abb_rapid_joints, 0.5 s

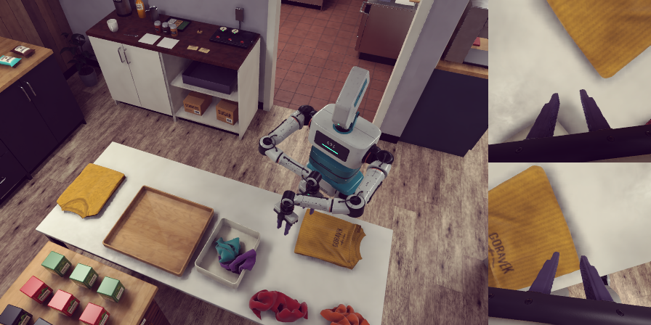R joints 86 5 -98 105 81 -80 106, 341 62 110, 5 6 -100, -9 -99 -7, 42. L joints 88 12 -98 75 84 -81 -122, 535 45 110, 10 5 -99, 9 99 6, 42. Torso joints 403. Base. Camera 1290 523 1721, -45 -45 -77, -71 71 -1
T_ROB_R: MoveAbsJ [86.2,5.5,-97.5,104.6,81.2,-80.3,105.6], vmax, fine, tool0;
T_ROB_R: g_MoveTo 42.2;
T_ROB_L: MoveAbsJ [87.6,12.1,-98.0,74.8,83.6,-81.3,-121.7], vmax, fine, tool0;
T_ROB_L: g_MoveTo 42.0;
Set_torso [403.4];
Set_base [0.0,0.0,0.0];

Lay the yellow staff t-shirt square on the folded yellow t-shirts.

T_ROB_R: MoveAbsJ [82.0,15.2,-97.2,111.0,80.1,-71.2,83.9], vmax, fine, tool0;
T_ROB_L: MoveAbsJ [87.9,11.6,-101.5,70.7,85.9,-90.0,-107.6], vmax, fine, tool0;
T_ROB_L: g_MoveTo 39.1;
Set_torso [406.6];
